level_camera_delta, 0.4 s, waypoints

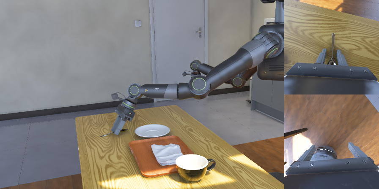R 341 536 2027, 0 100 0, 52 0 86, 110. L -152 505 1345, -50 84 -21, -39 0 92, 35. Camera 1271, -1 24 97, 100 6 0

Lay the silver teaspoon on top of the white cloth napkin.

R500500500500500500500 L500500500500500500465
